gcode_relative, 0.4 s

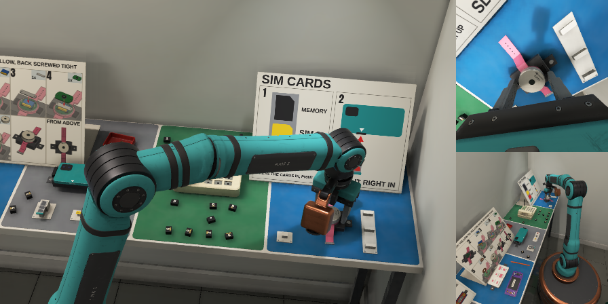R 653 -419 38, 0 0 -100, 0 -100 0, 62. Camera -457 -722 1312, 63 35 -69, 50 -87 2

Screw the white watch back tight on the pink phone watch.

G91 G1 X-0.2 Y0.4 Z-0.1 A0.1 B0.1 C21.2 S62.3
